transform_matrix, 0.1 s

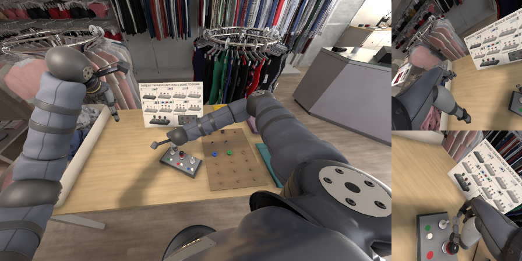R 546 -127 101, 2 0 -100, 100 -5 2, 10, tips 17 30 106, 18 64 108, 6 44 65, -10 42 58, -22 41 53. L 609 47 377, 0 0 -100, -100 0 0, 96, tips 15 12 123, 21 -106 124, 4 -106 125, -13 -107 122, -28 -104 102. Base. Camera 120 -37 687, 59 -32 -74, -47 -88 0
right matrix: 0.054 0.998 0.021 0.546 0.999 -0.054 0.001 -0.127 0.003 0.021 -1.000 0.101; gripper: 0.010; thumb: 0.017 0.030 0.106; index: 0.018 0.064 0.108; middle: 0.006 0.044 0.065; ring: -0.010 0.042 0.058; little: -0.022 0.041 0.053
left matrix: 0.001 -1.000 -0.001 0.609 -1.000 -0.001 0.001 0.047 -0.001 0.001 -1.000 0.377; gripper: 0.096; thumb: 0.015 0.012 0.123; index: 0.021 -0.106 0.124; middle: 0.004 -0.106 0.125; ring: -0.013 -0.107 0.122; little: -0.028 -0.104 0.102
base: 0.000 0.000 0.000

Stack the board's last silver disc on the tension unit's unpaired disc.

right matrix: 0.048 0.999 0.020 0.548 0.999 -0.048 0.001 -0.119 0.002 0.020 -1.000 0.094; gripper: 0.000; thumb: 0.017 0.033 0.105; index: 0.018 0.060 0.106; ring: -0.011 0.042 0.058; little: -0.021 0.041 0.053
left matrix: 0.001 -1.000 -0.001 0.609 -1.000 -0.001 0.000 0.047 0.000 0.001 -1.000 0.377
